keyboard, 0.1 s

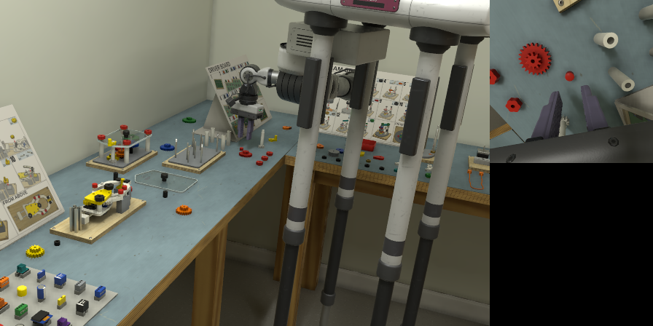R 53 605 1996, 0 100 -1, -82 0 57, 27. Base. Camera 661, 3 34 94, 100 -9 0

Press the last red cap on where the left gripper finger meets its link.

-
